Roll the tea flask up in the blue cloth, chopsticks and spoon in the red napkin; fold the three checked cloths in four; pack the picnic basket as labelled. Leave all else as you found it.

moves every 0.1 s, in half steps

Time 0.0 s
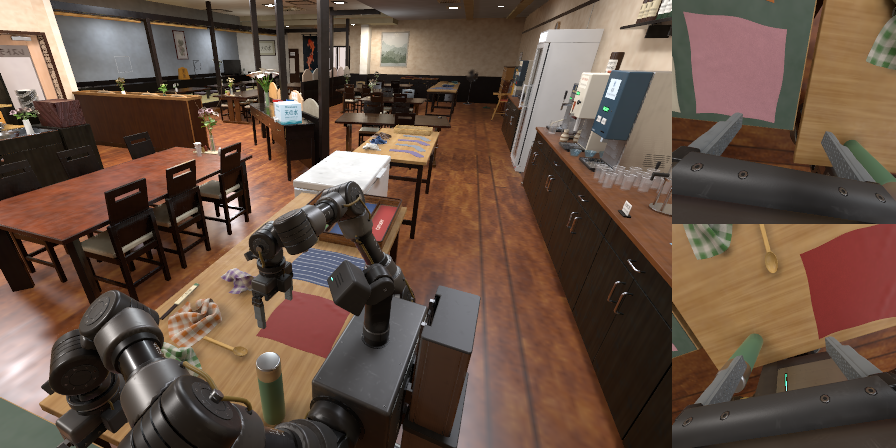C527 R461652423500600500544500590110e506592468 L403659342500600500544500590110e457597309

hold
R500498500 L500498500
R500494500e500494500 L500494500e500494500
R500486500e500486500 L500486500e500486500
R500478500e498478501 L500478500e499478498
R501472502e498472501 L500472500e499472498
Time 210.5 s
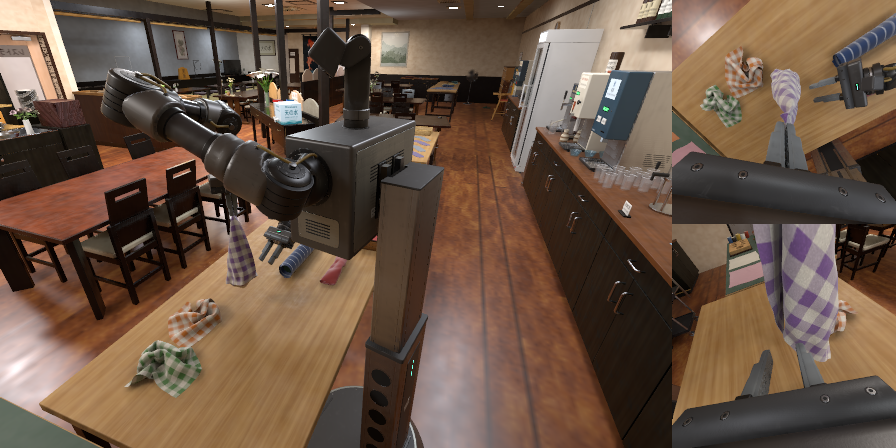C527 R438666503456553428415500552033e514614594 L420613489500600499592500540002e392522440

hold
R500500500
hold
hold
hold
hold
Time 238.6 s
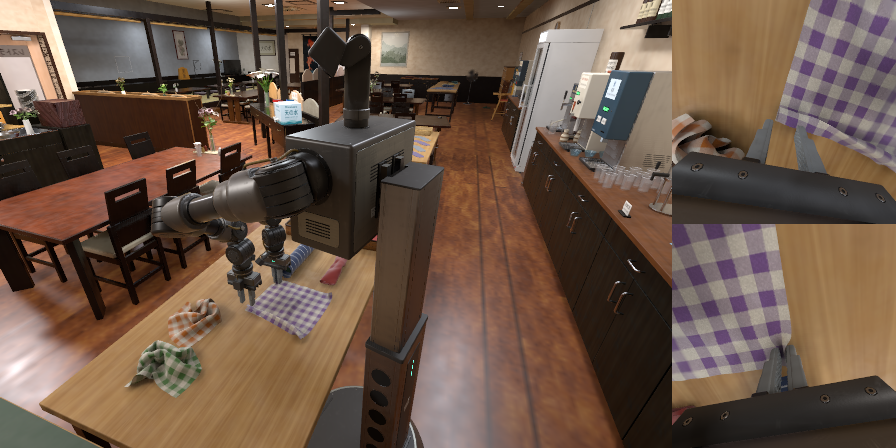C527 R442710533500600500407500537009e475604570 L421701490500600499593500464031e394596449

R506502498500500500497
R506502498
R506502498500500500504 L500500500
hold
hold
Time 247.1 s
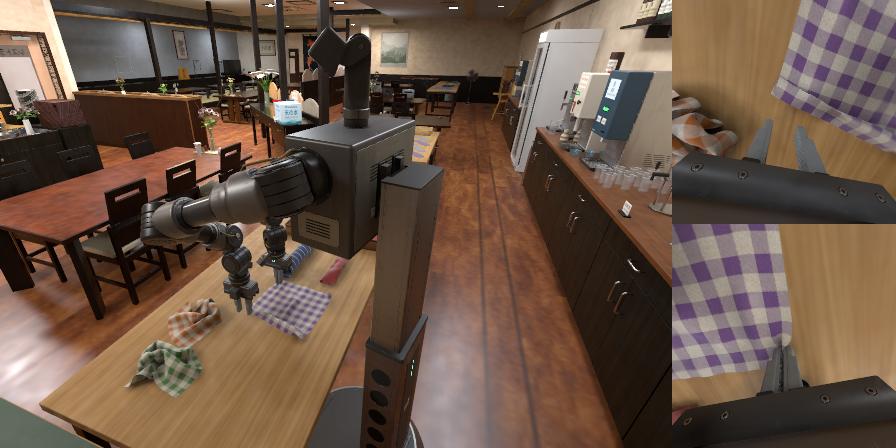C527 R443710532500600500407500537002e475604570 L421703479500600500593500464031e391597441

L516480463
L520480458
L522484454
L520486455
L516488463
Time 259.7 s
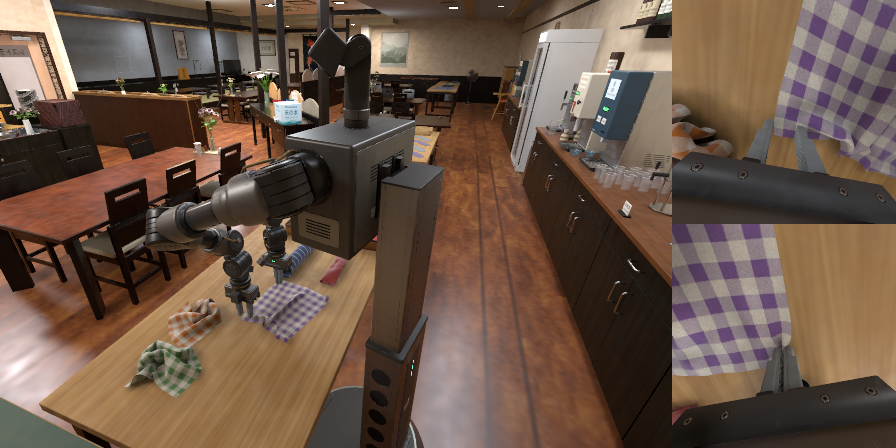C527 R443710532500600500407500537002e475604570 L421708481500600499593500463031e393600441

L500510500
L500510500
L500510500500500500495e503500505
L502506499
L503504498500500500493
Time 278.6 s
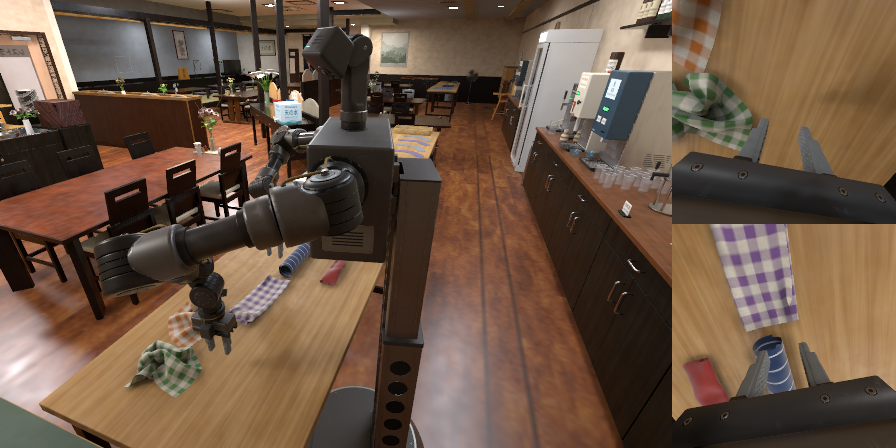C527 R439685543500600500407500536042e450579592 L418691426500600500597500474042e408585377

hold
L500500500500502500500
hold
hold
R502500499500492500500
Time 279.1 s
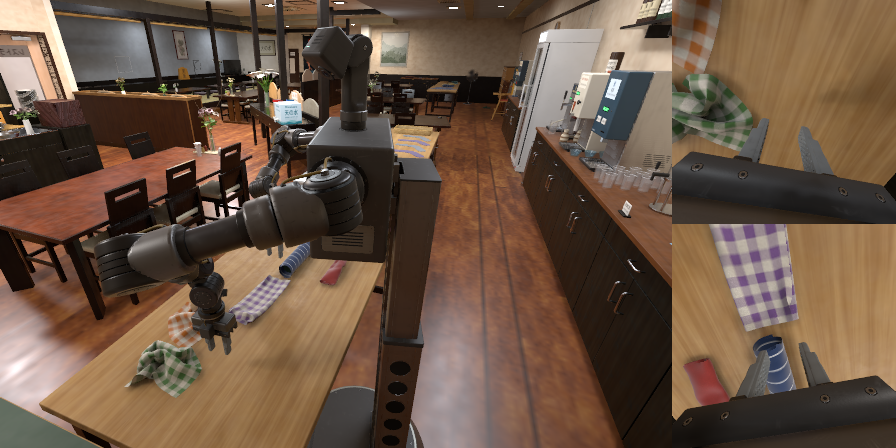C527 R439685543500600500407500537042e451579592 L418691426500600500596500473042e408585378

R502502496500484500503
R501504494500476500500
R503504493500468500497
R503504493500464500500
R503504493500464500497
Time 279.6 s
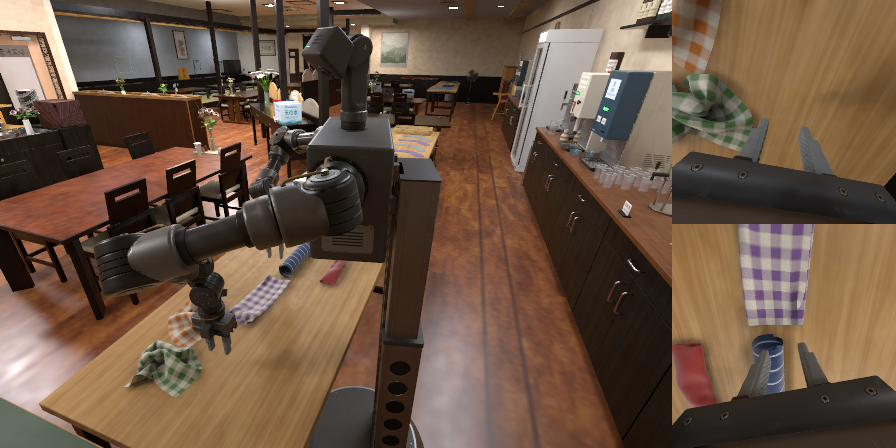C527 R440686542500600500401500512038e450580591 L418691426500600500596500473042e408585378

R501504494500464500500
R503504493500464500500
R502504492500464500500
R502504492500464500500e489498491
R502504492500464500503
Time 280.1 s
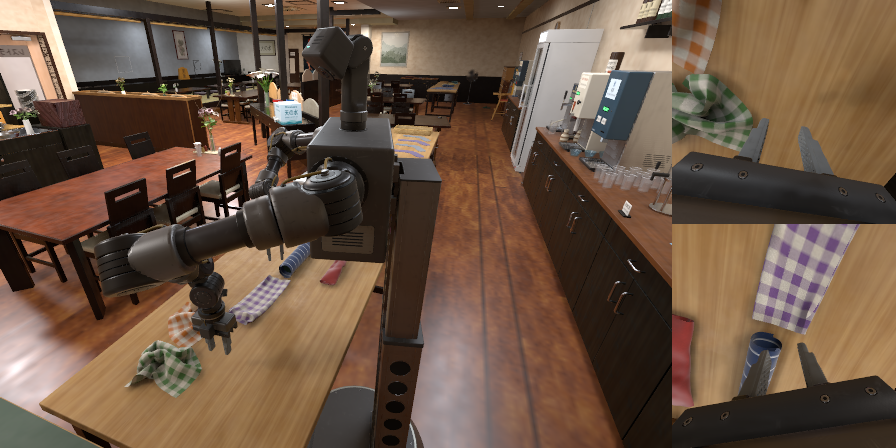C527 R440687540500600500402500479038e448580589 L418691426500600500596500473042e408585378

R503504493500464500496
R503504493500464500500e501510497
R503504493500464500500e499508496
R503504493500464500500
R503504493500466500500
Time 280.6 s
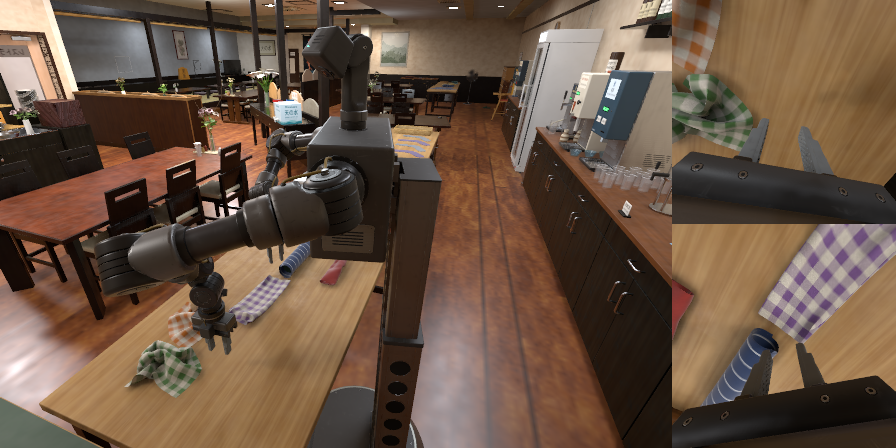C527 R441688538500600500414500449034e447581588 L418691426500600500596500473042e408585378

R503506491500466500500
R502504492500464500497
R503504493500464500507e499510496
R503504493500464500500e506516501
R504504495500464500500
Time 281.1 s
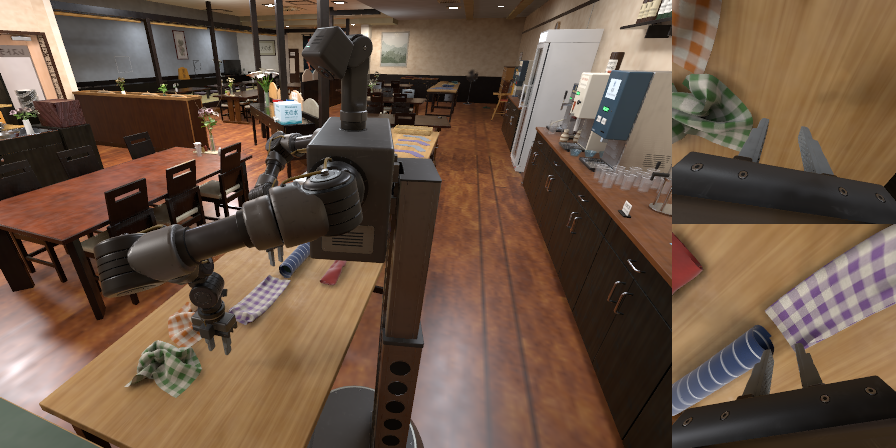C527 R441689536500600500435500424031e446583587 L418691426500600500596500473042e408585378

R501504494500464500500
R503506493500464500500
R502506492500466500503
R503502493500472500500
R502502496500478500495
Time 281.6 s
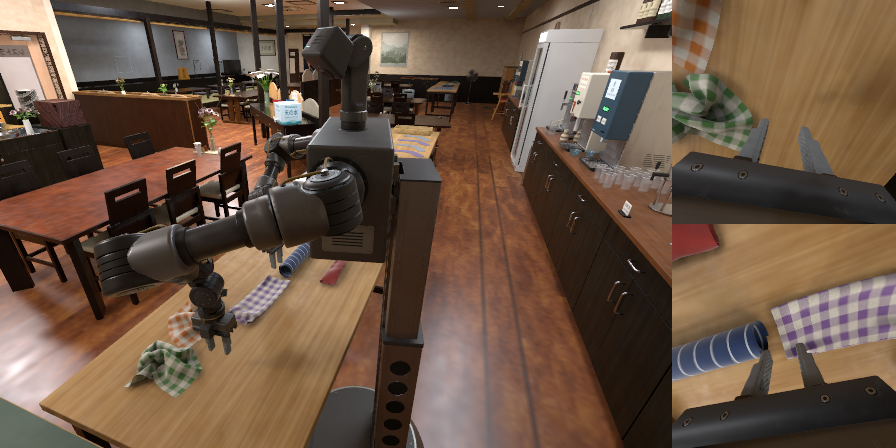C527 R442690535500600500459500409034e445585585 L417691426500600500596500473042e408585378

hold
R502500499
hold
hold
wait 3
R500526500
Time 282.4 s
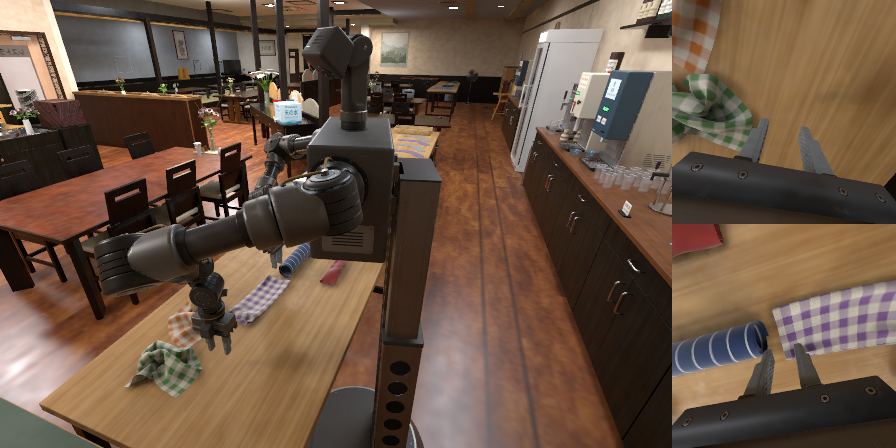C527 R442690535500600500462500408029e445585585 L418691426500600500596500473042e408585378

R499554498
R499570496
R498566497
R499546498
R502526499
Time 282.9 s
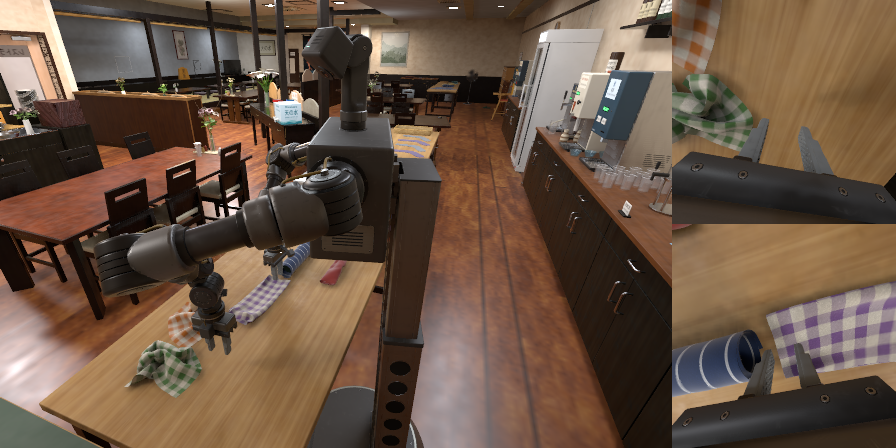C527 R442704534501600500462500408029e446595581 L417691426500600500596500473042e408585378

R502514499
R500512500
R500512500e497504495
R500514500
R500514500
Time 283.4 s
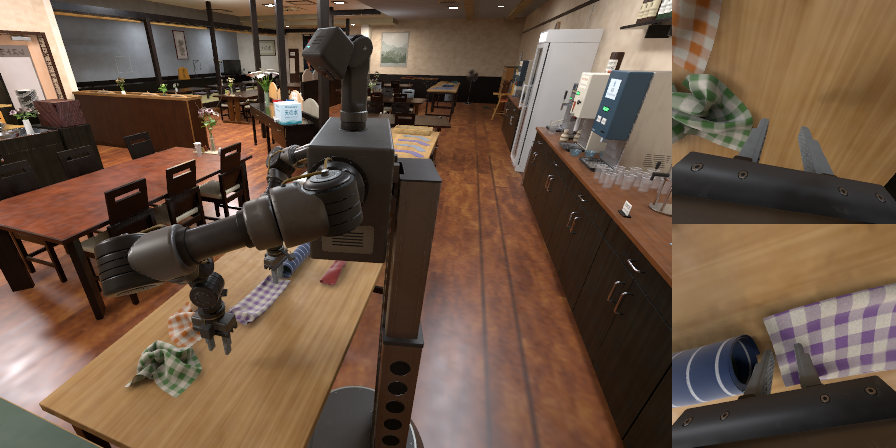C527 R442709534500600500462500408029e446597580 L418691426500600500596500473042e408585378

R500512500500500500495
hold
R499506498500500500492
hold
R499504498500500500494
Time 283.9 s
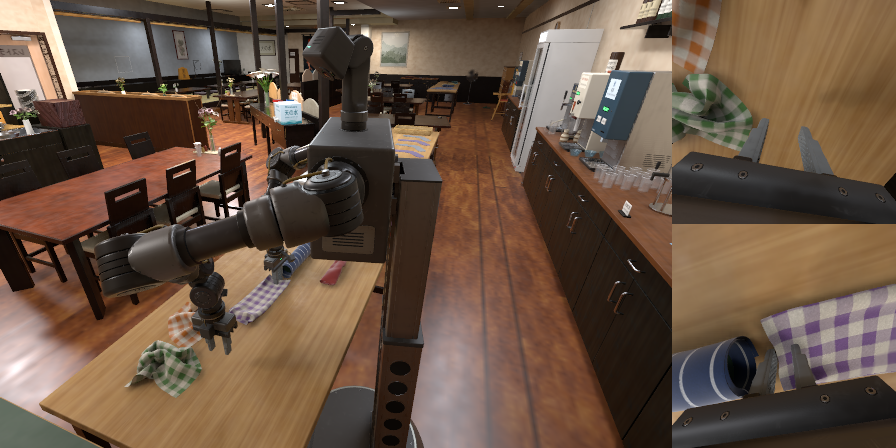C527 R442710534500600500462500408021e446598580 L418691426500600500596500473042e408585378

R499504496
R499504496500500500496
R498504494
R498504494500500500497
R498506494
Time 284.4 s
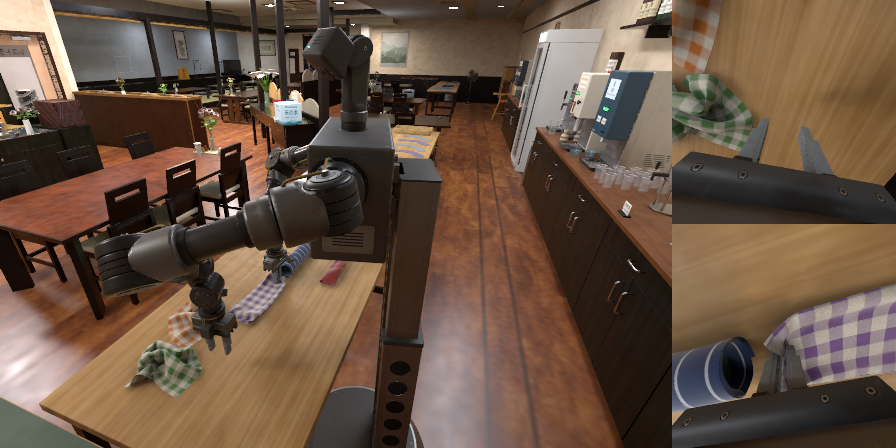C527 R441710532500600500462500408008e446598579 L418691426500600500596500473042e408585378

R499506496500500500497
R499506496
R499506496
hold
hold
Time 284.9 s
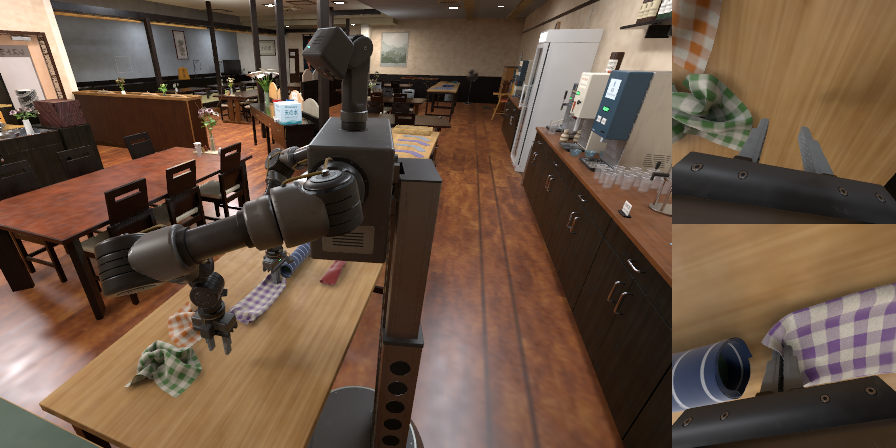C527 R441710532500600500462500408003e445598578 L418691426500600500596500473042e408585378

hold
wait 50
R501500497
R499492498
R499480498
R501470497
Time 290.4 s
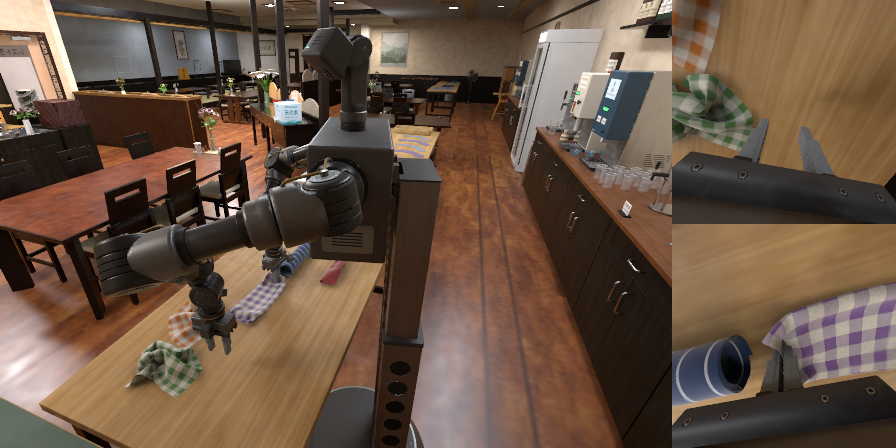C527 R441707531500600500462500408002e445597579 L417691426500600500596500473042e408585378

R499468496
R497468492
R498470489502500499500
R495470486
R494470487
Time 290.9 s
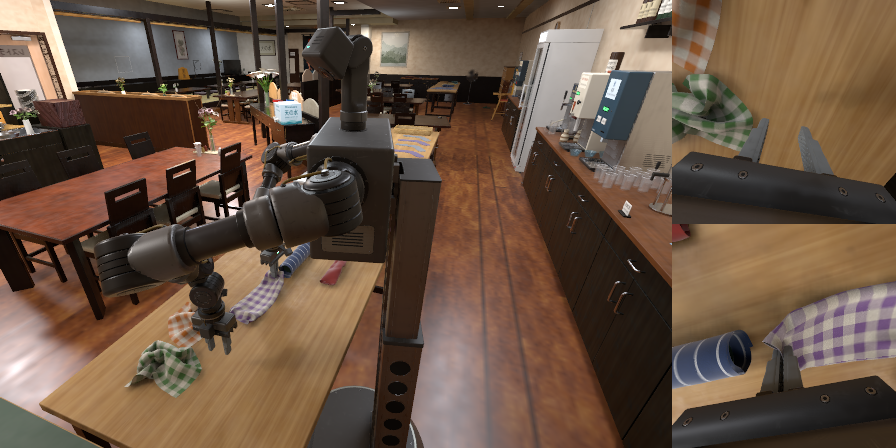C527 R440699529500600500462500408002e443593578 L417691426500600500596500473042e408585378

R494472487
R496476491
R497482492
hold
hold
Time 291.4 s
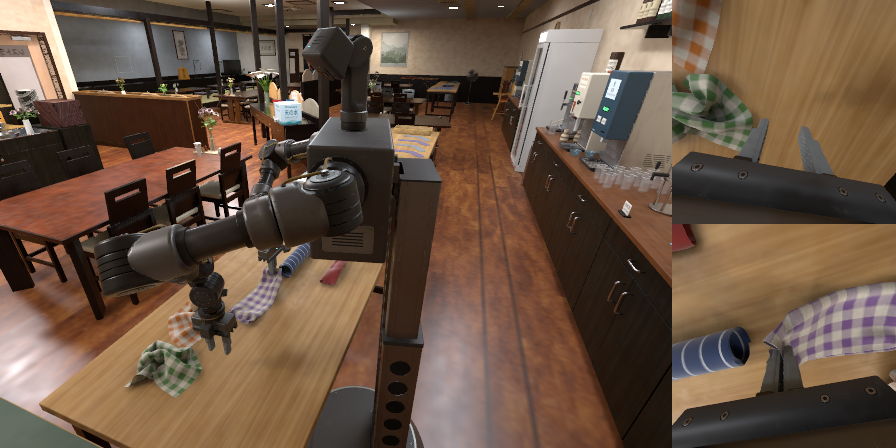C527 R439694527500600500462500408002e441589577 L418691426500600500596500473042e408585378

hold
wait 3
R497492492502500499500e485490486
R493484483
R487472470503502498500
R482466464506502498500
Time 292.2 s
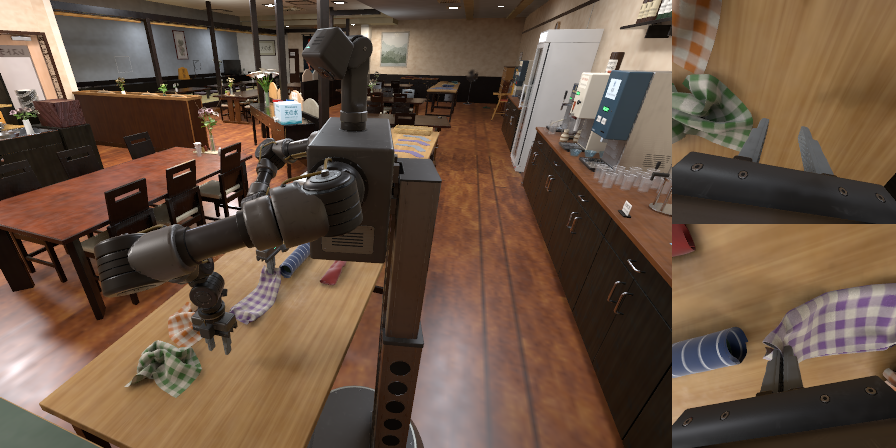C527 R438691524501600502462502408002e437587574 L418691426500600500596500473042e408585378

R478466457506502498500
R480472456506502498500
R479476454505502497500
R477480452505502497500
R475484449506502498500
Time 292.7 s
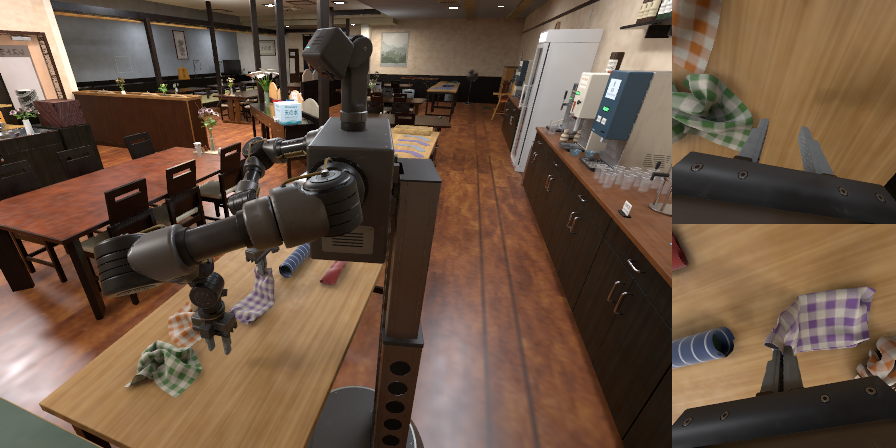C527 R433685513503600506460507408002e428583559 L418691426500600500596500473042e408585378

R475490449506502498500
R474496448506502498500
R474502448506502498500
R477508448506502498500
R477510452506502498500
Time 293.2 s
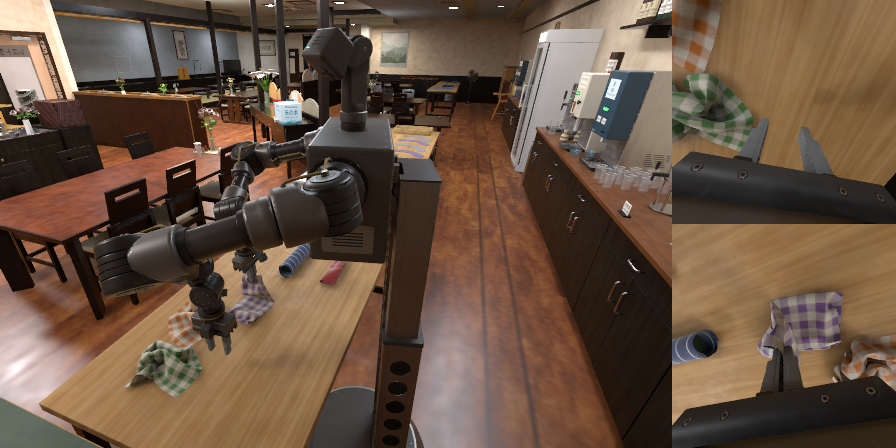C527 R426683500505599511459512410002e423584542 L418691426500600500596500473042e408585378

R479516454506502498500e490506432
R478520457506502498500
R480524460506502498500
R480526463506502498500
R484530470506502498500
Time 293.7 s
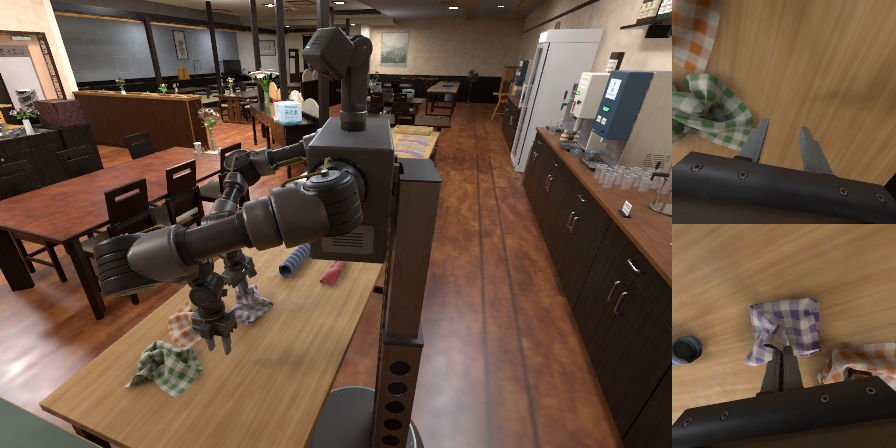C527 R420689488507598517457519412002e422587525 L418691426500600500596500473042e408585378

R485534474504502499500
R488536479504502499500
R490536482504502499500
R493538486504502499500
R493540490504500499500
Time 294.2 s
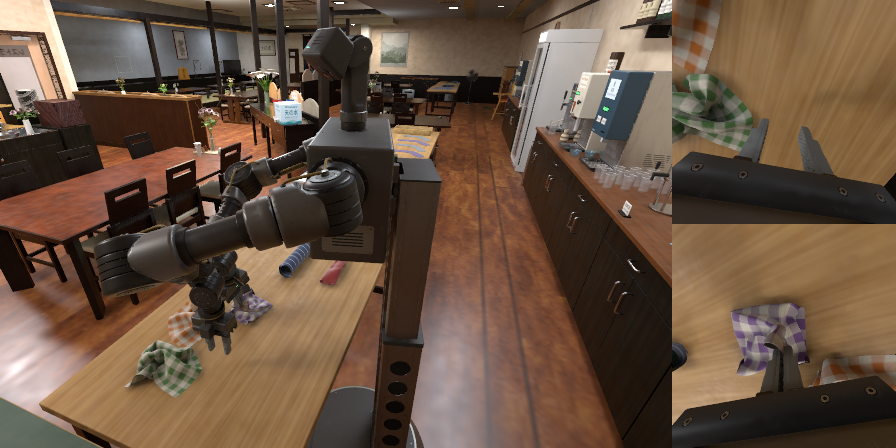C527 R417698482509597522456523413002e425594513 L418691426500600500596500473042e408585378

R497534492504500499500
R498524494
R498512497
R499504498500502500500
hold
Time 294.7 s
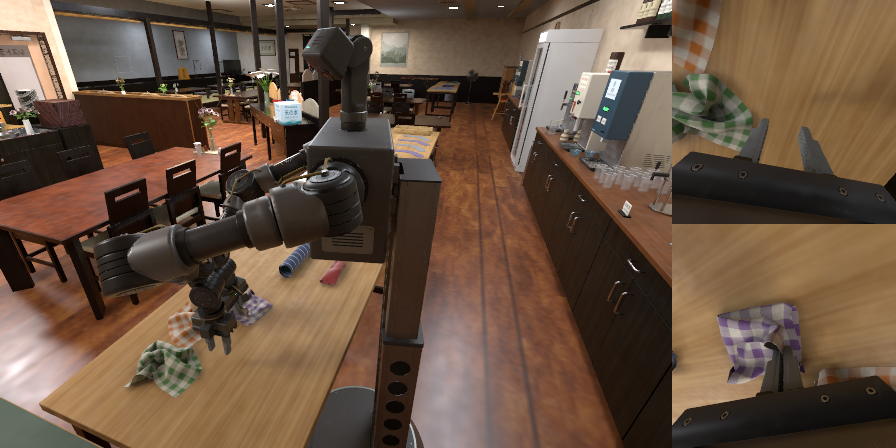C527 R417704481510597524455525414002e427598508 L418691426500600500596500473042e408585378

hold
R501490502498498501500
R502478503496498501500
R504464507492496503500
R507454510491496504500
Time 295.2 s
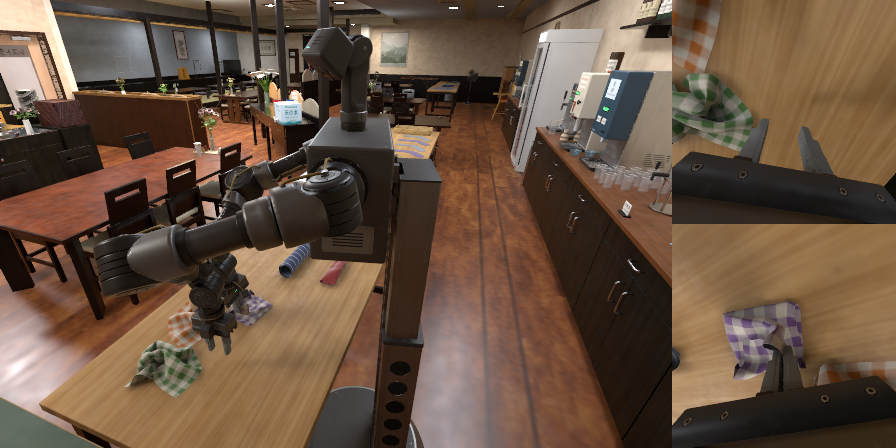C527 R417700481508597521456523413002e426595512 L418691426500600500596500473042e408585378

R510448515488496503500
R511446519489496502500
R514446524489496502500
R517446529491496501500
R517444532492496503500e494454567
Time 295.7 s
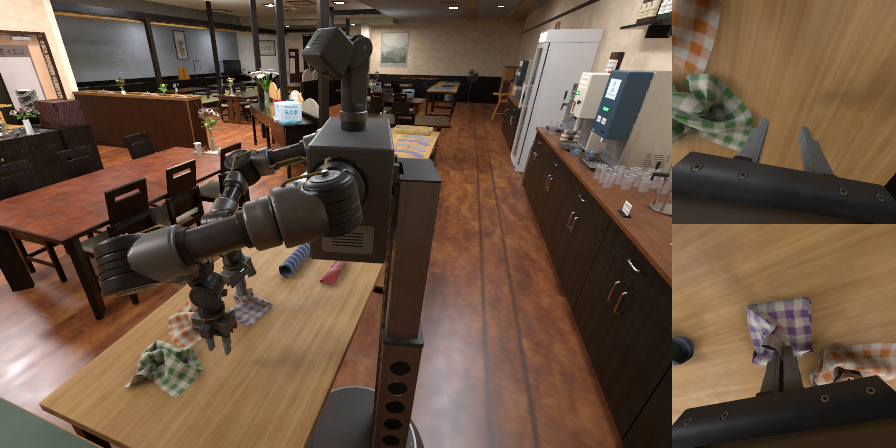C527 R420686487505599512459513410002e422586530 L417691426500600500596500473042e408585378

R515446533492498503500e497454563
R518452536492498503500
R518462541491498501500
R519478543492498503500
R520488544494498502500
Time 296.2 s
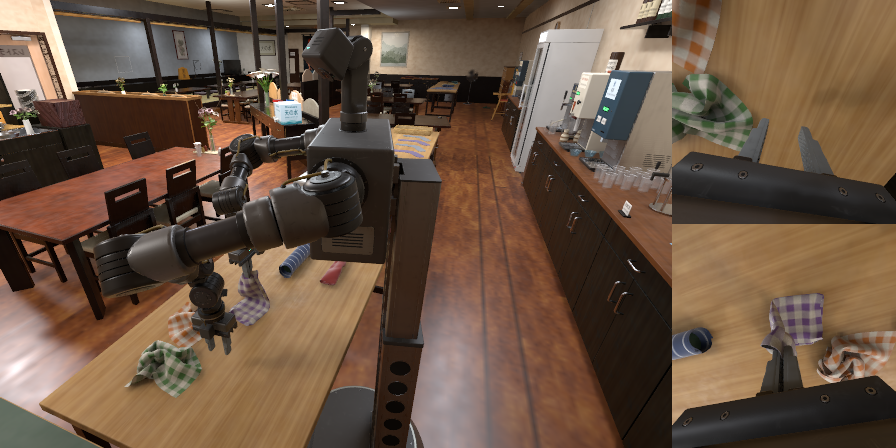C527 R424676495502600505461505408002e423577546 L418691426500600500596500473042e408585377

R524492546494498502500
R524492546494498502500
R524502546
R523514545497500499500
R521528541
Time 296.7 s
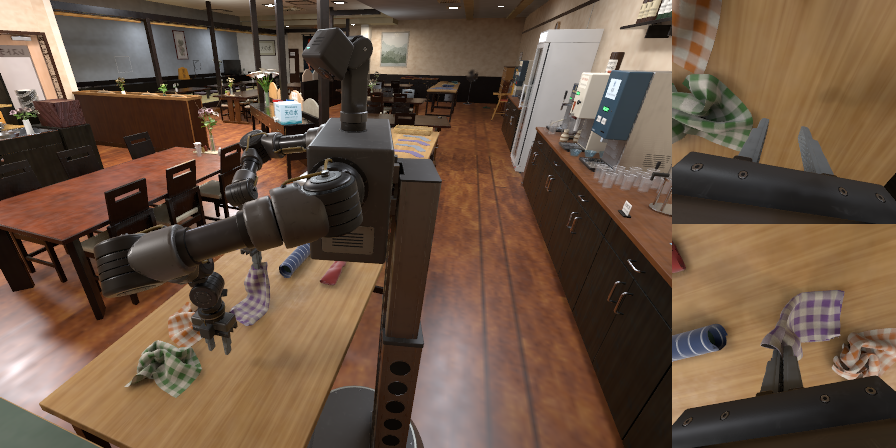C527 R430675508500600500462500408002e428578562 L418691426500600500596500473042e408585377

R520536540
R517540539
R519540538
R519538535
R518538536e525520529
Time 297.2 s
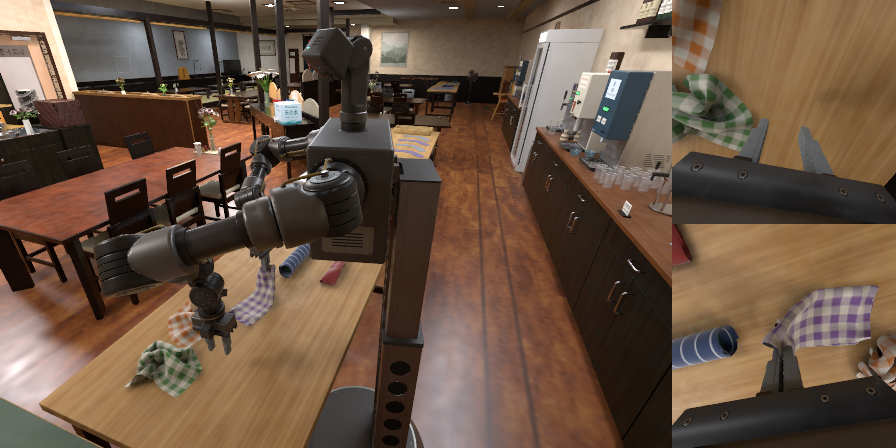C527 R435685518501600500462500408002e435585571 L418691426500600500596500473042e408585377

R519544538e527522530
R519550538e531528527
R520554537e534534528
R518556536e532532526
R515552533
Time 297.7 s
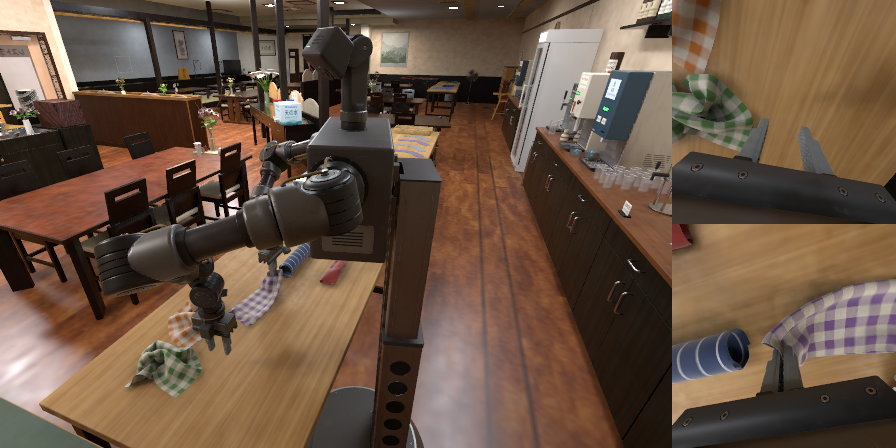C527 R440698528501600500462500408002e442592578 L418691426500600500596500473042e408585378

R511542527
R507530517
R502520511
R503516508
R502514506
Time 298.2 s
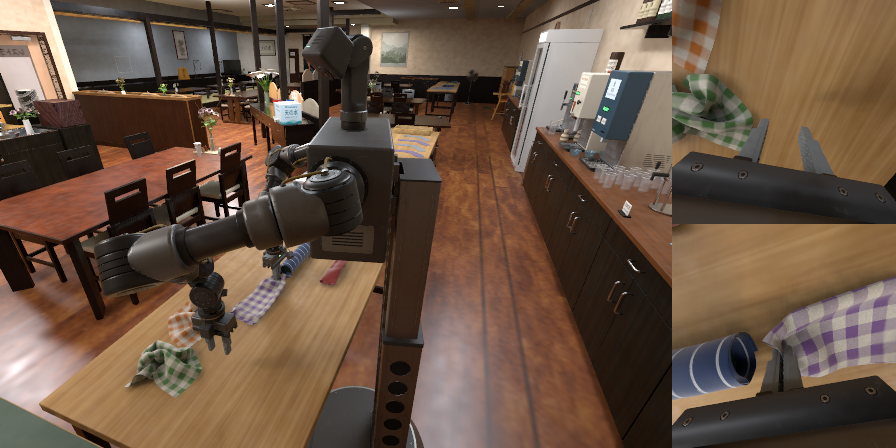C527 R441706533501600500462500408002e446596580 L418691426500600500596500473042e408585378

R502512503
R501510502
hold
hold
hold
hold
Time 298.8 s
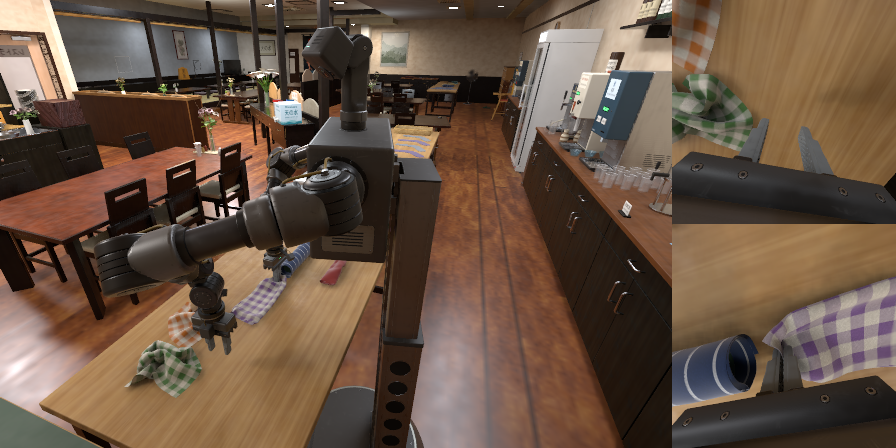C527 R441708533501600500462500408002e447598580 L418691426500600500596500473042e408585378

R499500498500498500500 B500500498
R496500498 L499500503 B499500496
R496500498 L499500506 B499500494
R493500497 L500500507500502500500 B499500493
R491500494500498500500 L500500507 B498500491
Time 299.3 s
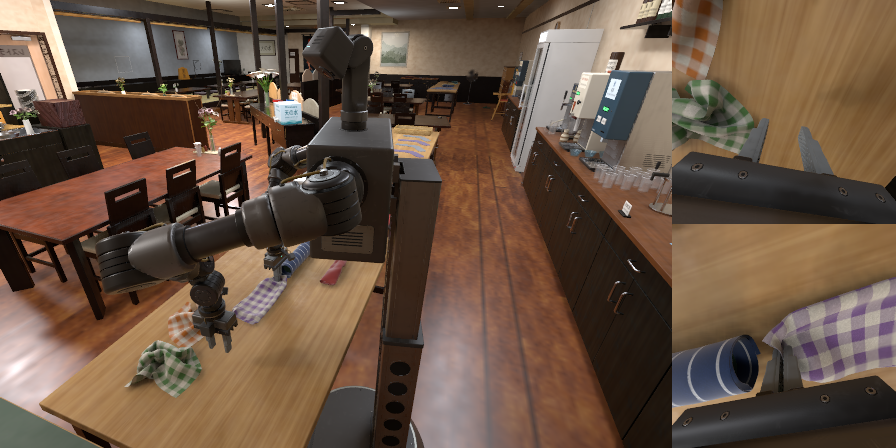C527 R442708534500600500461500408002e448598581 L417691428500600500596500471042e407585380

R487500492500496500500 L499500506500502500500 B498500489
R487498492500496500500 L499498506500502500500 B498500487
R483498490500496500500 L497498507500502500500 B497500486
R482500488500496500500 L497500507500502500500 B497500484
R480500485500494500500 L499500506 B497500482
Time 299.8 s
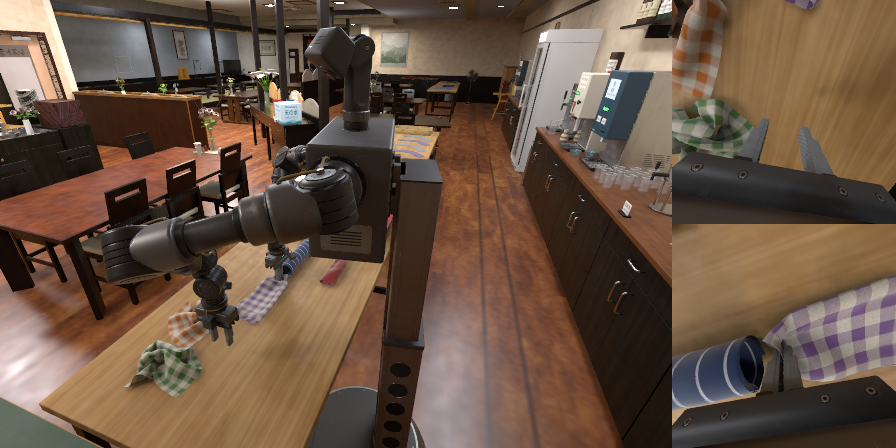C527 R443708535501600500460500408002e453597581 L417691435500600500594500465042e405585387

R476500482500494500500 L501500504 B497500481
R472500480500492500500 L501500504500502500500 B496500481
R471500479501492502500 L501500504 B496500480
R469498480501492502500 L499500503 B496500478
R469498480500492500500 L501500504 B496500477
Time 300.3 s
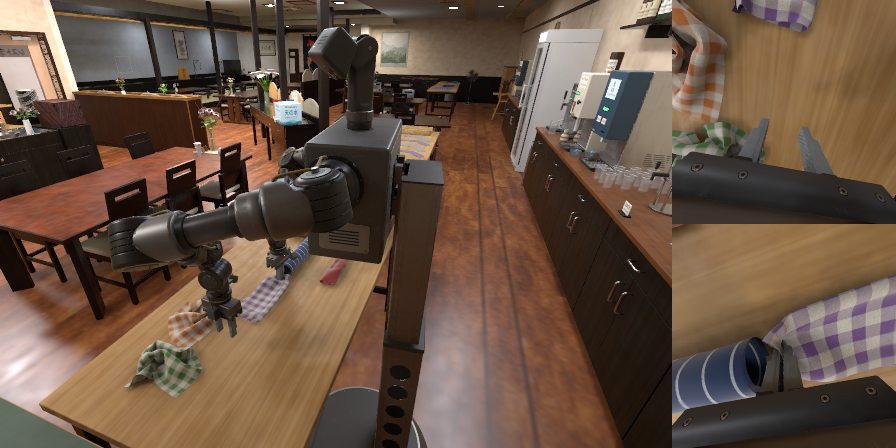C527 R444708536500600500459500409002e460598580 L417691443500600500591500458042e402585397

R467500479500492500500 L501500504 B496500477
R466500475498490501500 L501500504 B496500477
R466500475500490500500e471496469 L499500503500502500500 B495500476
R466500475500490500500e470494467 B495500475
R465500473500490500500 L500498500 B495500475
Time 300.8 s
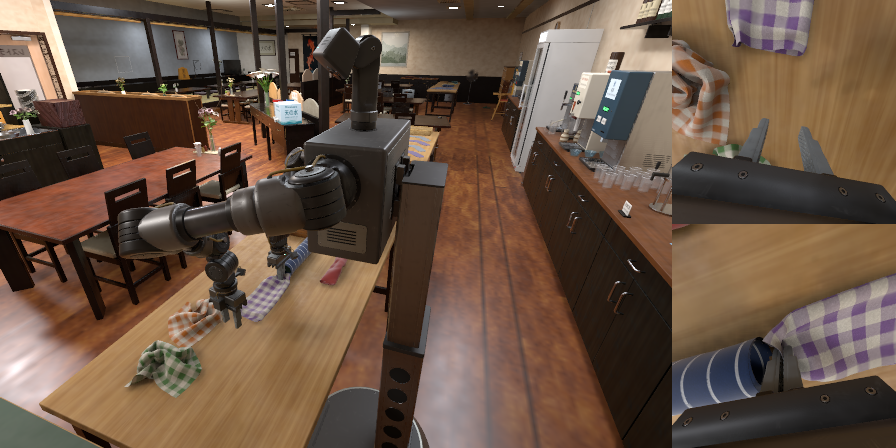C527 R445708537500600500458500409002e467597578 L419691454500600500585500448042e400585409

R463498474500490500500 B496500476
R462500473500490500500 B496500476
R460500474500490500500 B496500476
R463500474500490500500 L499500498 B495500477
R466498475501490502500 L501500497 B496500478
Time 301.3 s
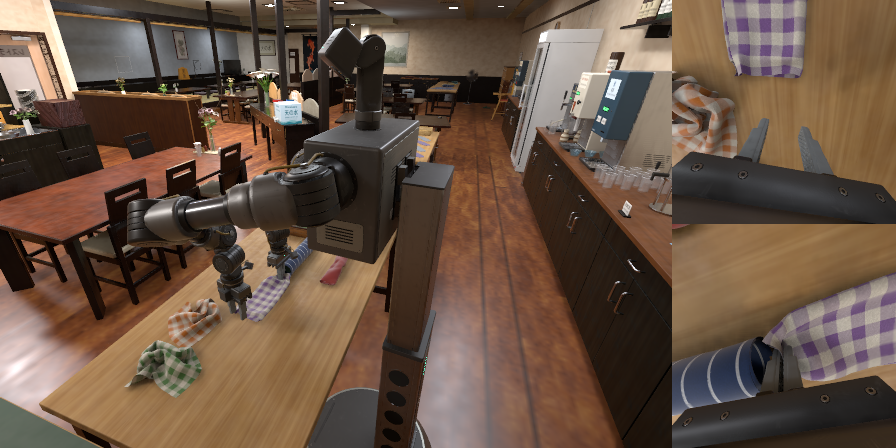C527 R445708537501600500458500409002e473597573 L422691463500600500580500441042e398585420

R468498474501492502500 B496500478
R466500475500492500500 L501500497500498500500 B496500479
R467500476500490500500 B496500480
R469500475500490500500 L499500496 B497500481
R470500477500492500500 L499500496 B497500483
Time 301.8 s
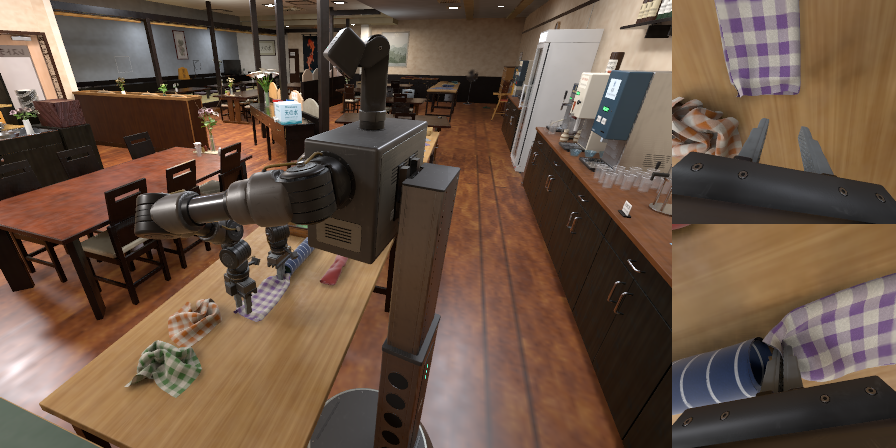C527 R445708537500600500459500409002e478598569 L424691470500600500576500435042e397585429

R471500479500492500500 L499500496 B497500484
R475500481500492500500 L499500496500498500500 B497500485
R478498481500494500500 L501500494 B497500487
R479500483500494500500 L500500493 B498500489
R480500485 L498500494500498500500 B498500490
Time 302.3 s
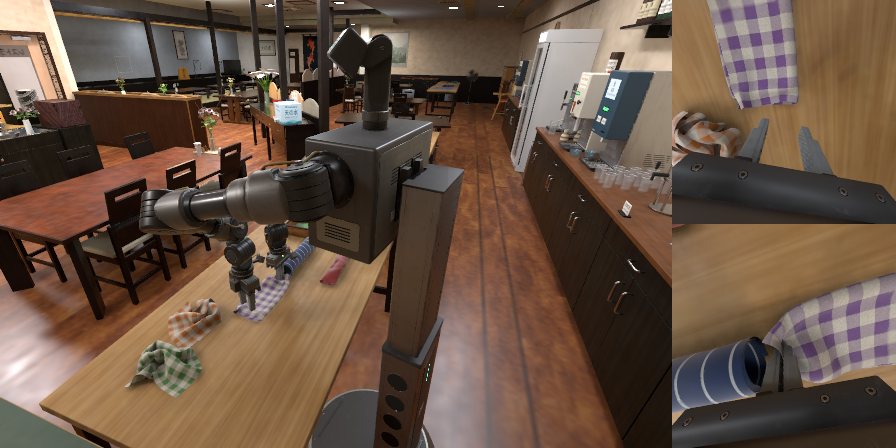C527 R444708536500600500460500408002e481598563 L427691474500600500573500432042e397585434

R484500487500496500500 L498500494 B499500492
R487500487500496500500 L498500494500498500500 B499500494
R489500491501496502500 L497500492 B499500496
R492500491 L498500494500498500500
R494498492500498500500 L500498493
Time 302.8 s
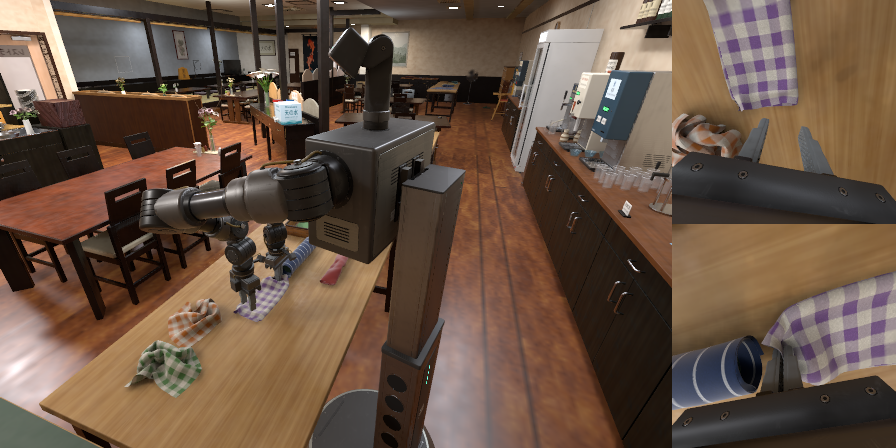C527 R443708535500600500461500408002e481598560 L427691474500600500573500431042e397585435

R496498493 L500498493500498500500
R495500496500498500500
L499500498
hold
hold
hold
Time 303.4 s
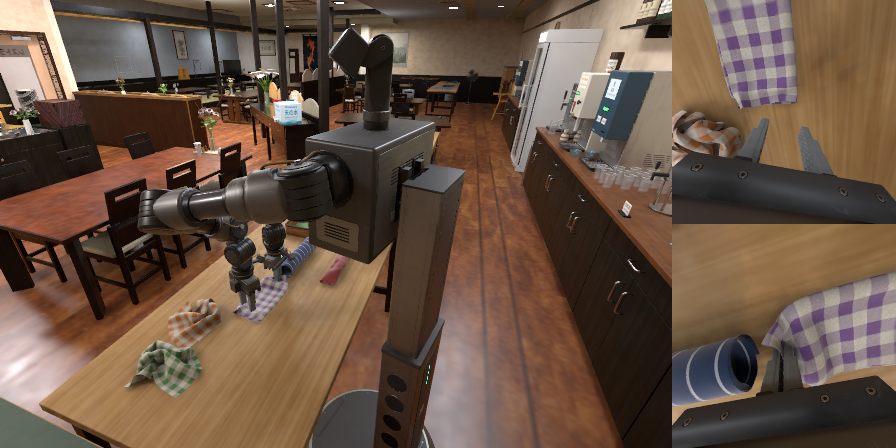C527 R442708533500600500462500408002e480598559 L427691473500600500574500432042e397585434

hold
hold
R509496496500508500500
R522492490500516500500
R535488481500526500500
R542486476500532500500
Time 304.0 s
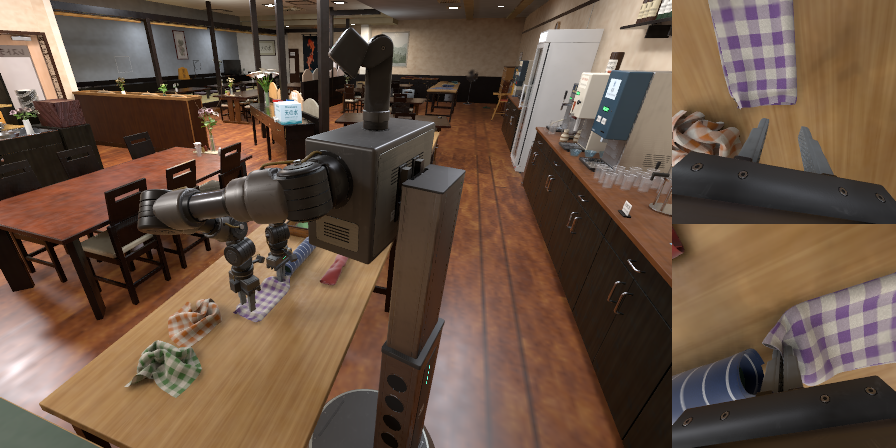C527 R447706531500600500450500414002e482599562 L427691473500600500574500432042e397585434

R544486475500532500500
R545490477500532500500
R542496476500528500500
R539500479499526498500
R537502480499524498500
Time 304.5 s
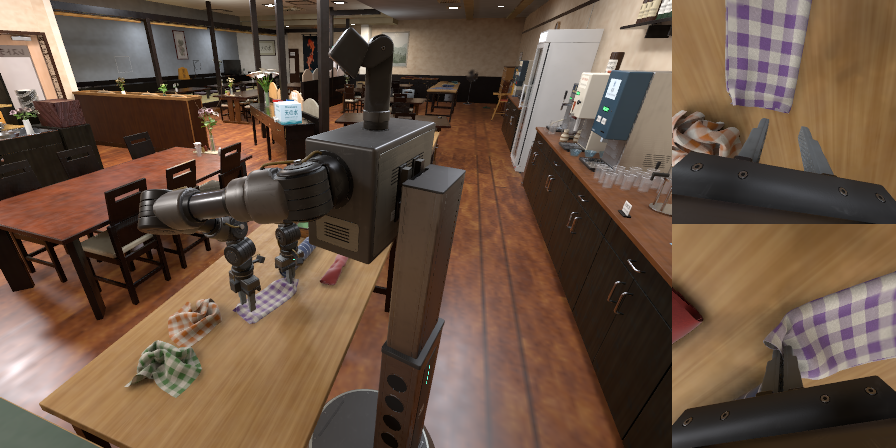C527 R457704525500600500429500430002e487602567 L427691473500600500574500432042e397585434

R537502480500524500500
R534500479500524500500
R531500479500524500500
R532502476500524500500
R532504473500524500500
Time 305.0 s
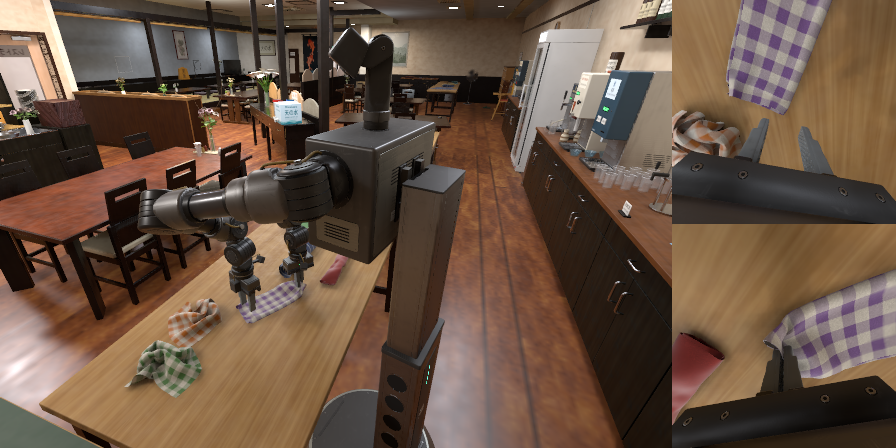C527 R466705519500600500416500446002e490606568 L427691473500600500574500432042e397585434

R534504475500524500500
R535504474499526498500
R536504471500526500500e506518491
R538506467500528500500e505520487
R542506462500530500500
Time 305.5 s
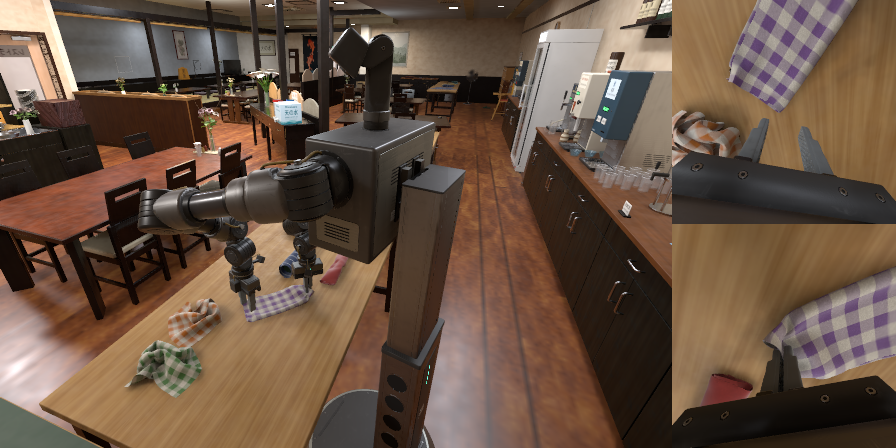C527 R475706512500600500405500468002e493611566 L427691473500600500574500432042e397585434

R542508459500532500500
R540508456500532500500
R536506454500532500500
R532504451500530500500e491518465
R530504455500530500500e480508463
